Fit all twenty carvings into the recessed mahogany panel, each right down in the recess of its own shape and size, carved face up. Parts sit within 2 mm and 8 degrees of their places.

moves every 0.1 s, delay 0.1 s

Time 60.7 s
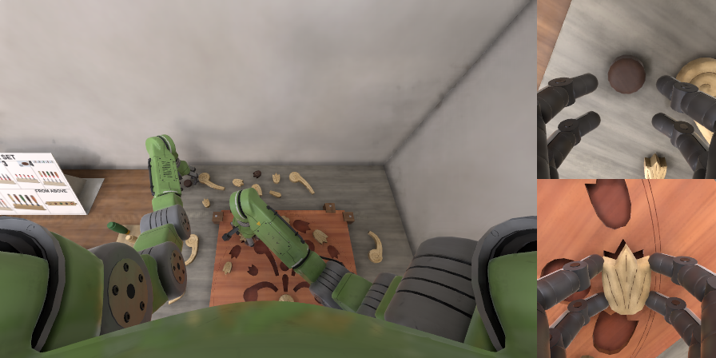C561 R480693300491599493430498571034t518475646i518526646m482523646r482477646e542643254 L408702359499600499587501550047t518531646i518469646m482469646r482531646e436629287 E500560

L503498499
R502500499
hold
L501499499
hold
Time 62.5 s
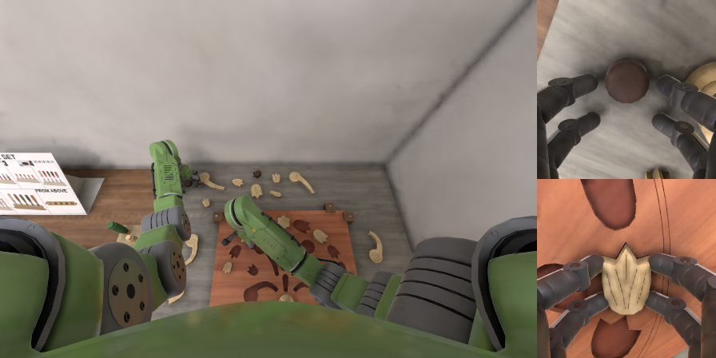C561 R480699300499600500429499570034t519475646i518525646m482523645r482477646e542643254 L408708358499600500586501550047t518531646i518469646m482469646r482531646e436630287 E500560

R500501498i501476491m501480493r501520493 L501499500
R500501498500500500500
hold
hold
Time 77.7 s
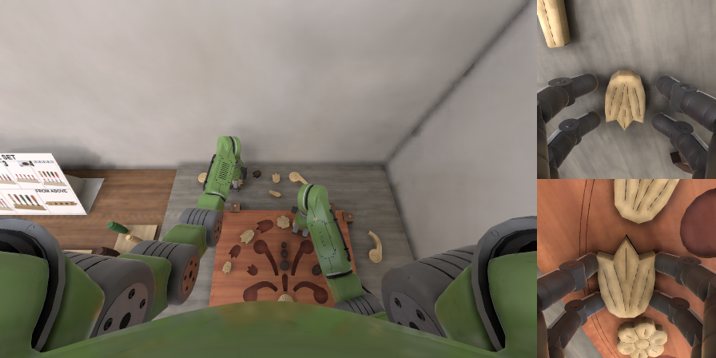C561 R534699312500600498465499406040t519472646i518529646m482526646r482474646e553639238 L464708365499600499531501595046t518531647i518469646m482470646r482531646e456633289 E500560

L500499499
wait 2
Rt500509498i500487497m500489498r500511498 Lt500495500i500505500m500505500r500495500
R501501499t500499500i500499500m500499500r500501500 L501499499t500489500i500511500m500511500r500489500
Ri500501500m500501500r500499500 Lt500488500i500511500m500512500r500489500
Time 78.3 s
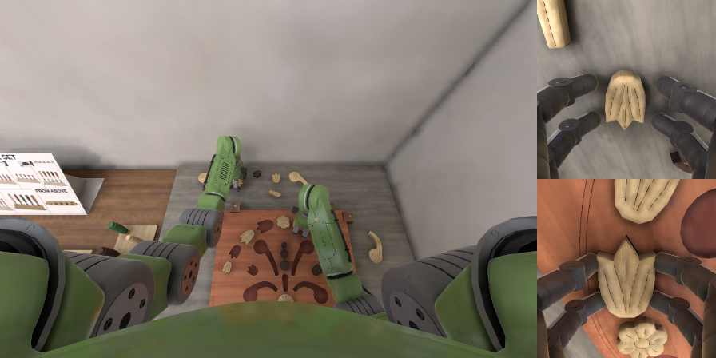C561 R534699312500600498465499406041t519472646i518529646m482526646r482474646e553639238 L464708365499600499531501595042t518528647i518471646m482472646r482529646e456633289 E500560

Rt500498500i500501500m500501500r500498500 L500499499t500489500i500511500m500512500r500489500
R500500498t500498500i500502500m500502500r500498500 Lt500495500i500504500m500499500r500501500
R500499498t500497500i500502500m500503500r500497500 L499499499t500497499i500503499m500506498r500495498
R501496499t500496500i500505500m500506500r500494500 L500494498t500491496i500513495m500516494r500485494
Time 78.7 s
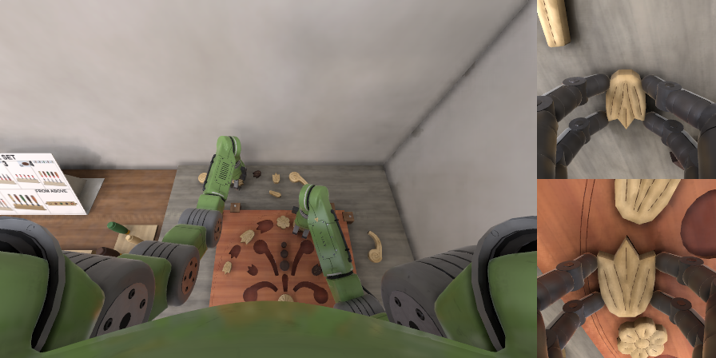C561 R534698312500600498465498406046t519469646i518531646m482528646r482472646e553639237 L464707365499600499531501595024t518519647i518479647m482477648r482524647e456633288 E500560

R501492500i500503500r500493500 L500488496500502501500t500488495i500518493m500521492r500480493
R500489499t499498500r500496500 L501481487500508501500m500520493
R500489498 L501476475500515500500
R500491499501500500500 L501475459500525500500t500488495i500519493m500522492r500479493
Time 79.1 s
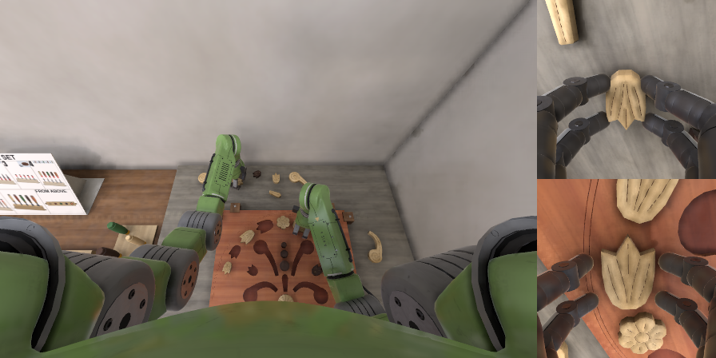C561 R534695312500600498465498406053t519466646i518534646m482533646r482466646e553638237 L465702361499600499538501593022t518518646i518480646m482478646r482522646e456635282 E500560

R500495499r500500501 L502477446500533500500t500486494i500521492m500524491r500477491
L503486438499538500500t500484493i500523490m500526489r500474490
R499499499 L503493437497541501500
R497499503 L503497437496542501500
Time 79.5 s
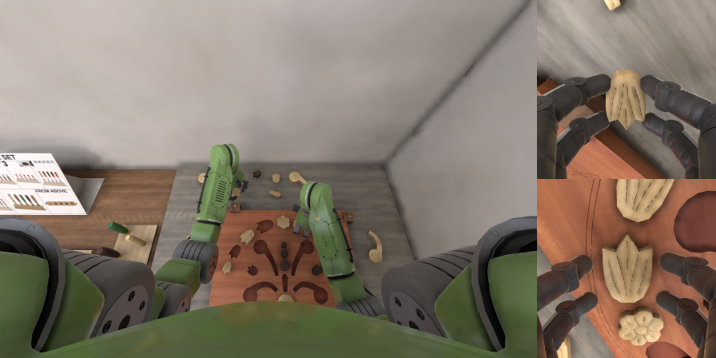C561 R534694312500600499465499406053t518466646i518534646m482534646r482466647e553638238 L466694339498600501576501565021t519517646i518480646m482478646r482522646e454639260 E500560

R494500508 L504498437495541501500
R487500519 L504500436494541501500
R478500531500501501500 L505501436494541501500
R469500544 L504502438493540500500
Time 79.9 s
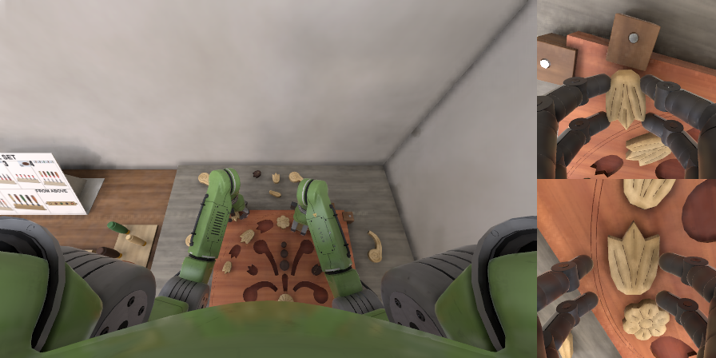C561 R530694318500600499465499406053t518466646i518534646m482534646r482466647e551638247 L468693313496600497599505510021t519517646i518480646m482478646r482522646e449637238 E500560

R463502551500501500500 L503502442493537499500
R461504554 L502503453494531499500
R464507552 L502504464495524499500
R470510544501501501500 L501503477496514499500
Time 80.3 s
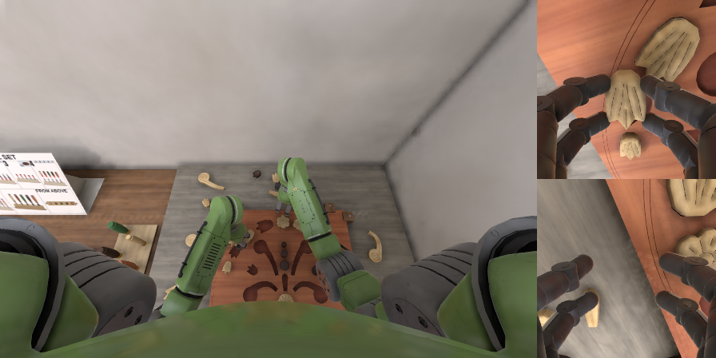C561 R514695339500600498464498407053t518466646i518534646m482534646r482466647e541636271 L469694291493599492592503462021t519517646i518480646m482478646r482522646e443633225 E500560

R478511533 L501502487498507500500
R487509520
R494505510
hold
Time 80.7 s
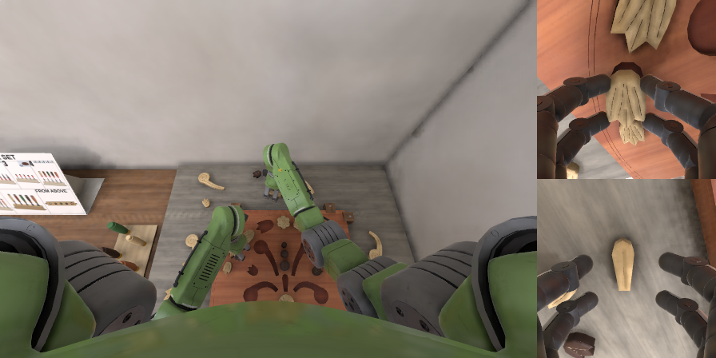C561 R506700351500600498463498407053t518466646i518534646m482534646r482466647e536633281 L470695286492599490588502453021t519517646i518480646m482478646r482522646e442632223 E500560

hold
L500500499
hold
Rt500503500i500497500m500498501r500503500 L500501499
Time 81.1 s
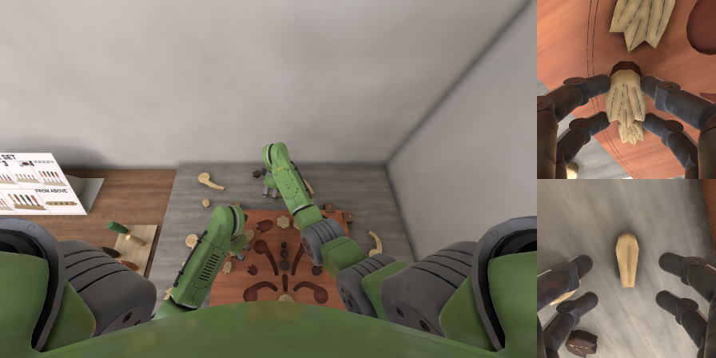C561 R506700352500600499463499407053t518466646i518534646m482534646r482466647e536634281 L469695286492599490588502453021t519517646i518480646m482478646r482522646e441632223 E500560

R500502499t500508500i500495500m500496501r500505500 L500507499499503499500
R500505499t500505500m500495500r500505500 L500513499499506499500
R500507499t500505500i500495500m500495500r500505500 L501511499
R500506499501500500500t500504500i500495500m500495500r500505500 L501505500
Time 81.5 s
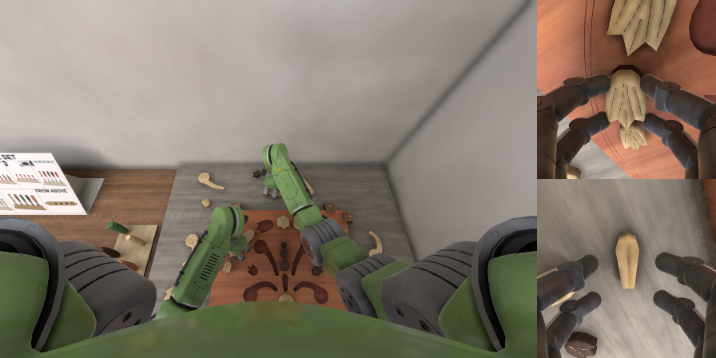C561 R506701352500600499463499407043t518471646i518530646m482530647r482470647e536634281 L469698286493599489586501449021t519517646i518480646m482478646r482522646e442633223 E500560

R500506498i500495500m500495500r500505500 L502501501
R500507498i500496499m500496499r500505499 L502500502
R500507499t500508498i500489497m500488497r500512497 L501501500503500498500
R500505500t500502500i500498500m500497500r500503500 L501501499507500497500
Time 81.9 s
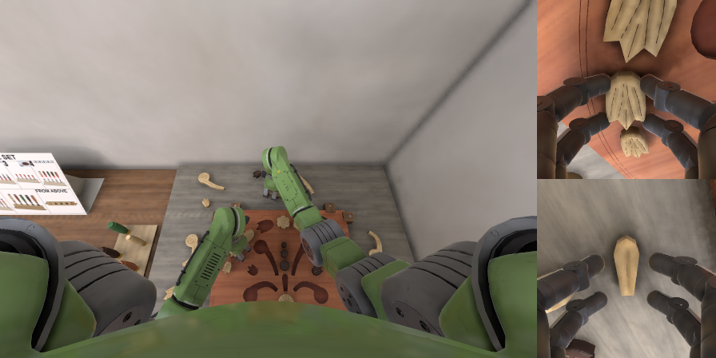C561 R506704352500600499463499407033t518475646i518525646m482525646r482476646e536634281 L470699286493599489586501448021t519517646i518480646m482478646r482522646e442634223 E500560

R501503500t500499501i500501501m500501501r500498501 L500502498508500496500
R501502499t500496501 L500502498508500496500
L500501498506500497500
L500501498503500498500
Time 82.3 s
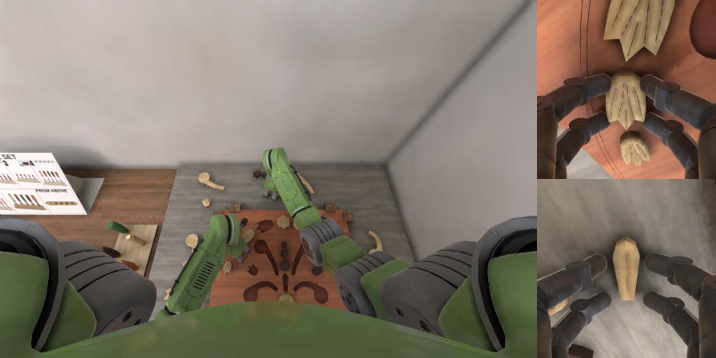C561 R506706352500600499463499407032t518476647i518523646m482523647r482477647e536634281 L470700286498600500586502449021t519517646i518480646m482478646r482522646e439632216 E500560

R501500500m500501500 L500501498501500499500
hold
L501501499
hold
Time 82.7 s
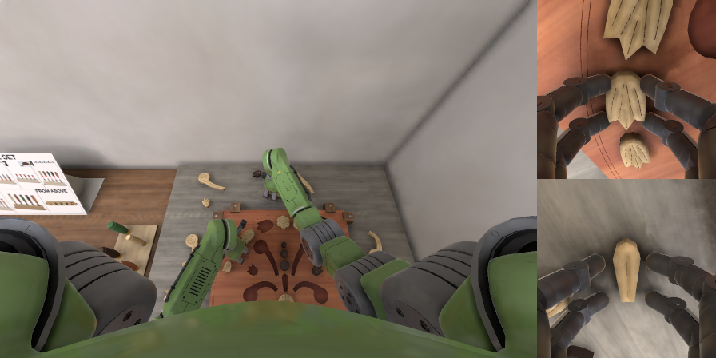C561 R506706352500600499463499407032t518476646i518524646m482524647r482476647e536634281 L469700286499600502586502448021t519517646i518480646m482479646r482522646e438632215 E500560

Rt500503500i500498500m500497500r500503500 Lt500489495i501518493m501520493r501481493
Rt500508500i500492500m500491500r500509500 Lt500496498i500506498m500507498r500493498
R501500499500500501500t500512500i500488500m500488500r500512500 L501500499t500501500i500499500m500499500r500501500
Rt500502499i500497499m500496499r500504499 Lt500501500i500499500r500501500
Rt500507497i500489496m500489496r500511496 Lt500502500i500499500m500498500r500501500
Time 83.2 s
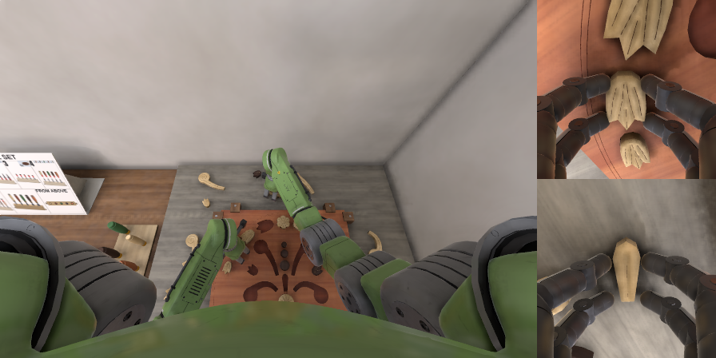C561 R506706352499600499463499407018t518483647i518517647m482516647r482484647e536635281 L470700286499600502586502449024t519519646i518479646m482477646r482524646e438632215 E500560

Rt500513494i500481491m500483492r500517491 L500500499t500502500i500498500m500498500r500502500
R501498499t500517493i500477490m500479490r500522490 L500498499t500507500i500494500m500494500r500506500
R500491499r500519491 L500493499t500512500i500488500m500487500r500513500
R500483499m500482492r500518492 L500487498t500511500i500490500m500490500r500510500
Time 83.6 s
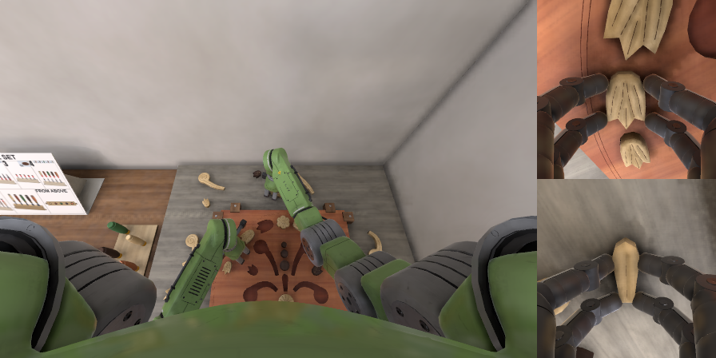C561 R506706352499600499463499407015t518484646i518516645m482512644r482489644e536635280 L469699286499600502586501448033t519524646i518475646m482473646r482527646e438632215 E500560

R500476499 L500485498499500500500m500495500r500504500
R500473498 L501485499e502501502
R500474500 L501491499e501503502
R501480499
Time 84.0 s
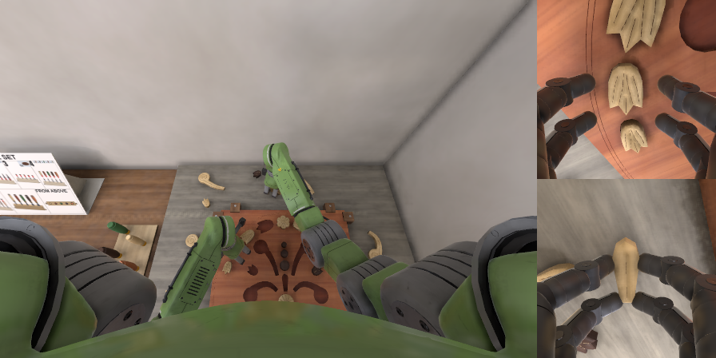C561 R506696351499600500463499407015t518484646i518516645m482512644r482489645e537633280 L469693286500600501586501448050t519533646i518467646m482466646r482534646e439631215 E500560

R501488500
hold
R500499499
hold
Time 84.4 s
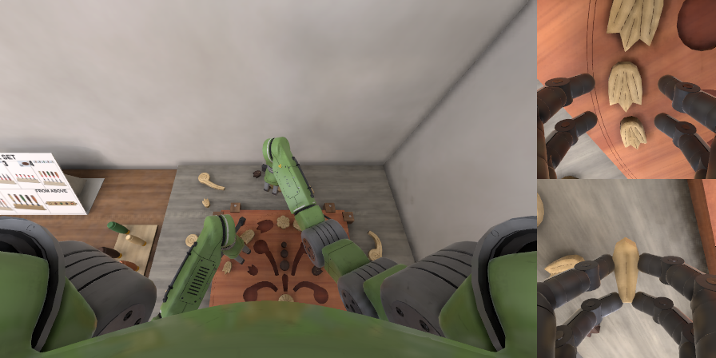C561 R506692352499600499463499407015t518484646i518516645m482512645r482489645e537633280 L469693285500600501586501448050t519533646i518466646m482466646r482533646e439632215 E500560

hold
hold
B497499500
B486495500
B472489500
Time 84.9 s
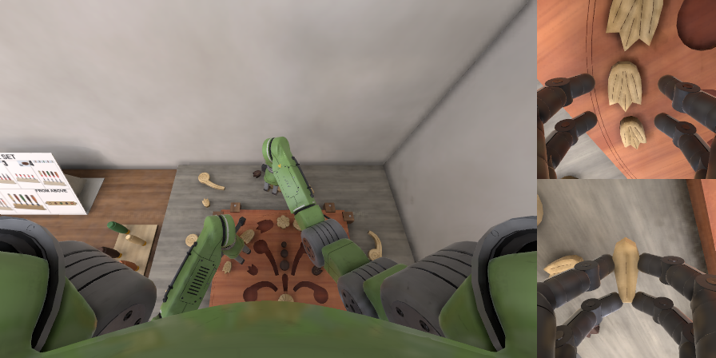C562 R506692351499600499463499407015t518484646i518516645m482512644r482489645e537633278 L470694284500600500586500448050t519533646i518466646m482466646r482533646e439631213 E500560

B458484500
L503497493 B449481500
B445480500
B446480500
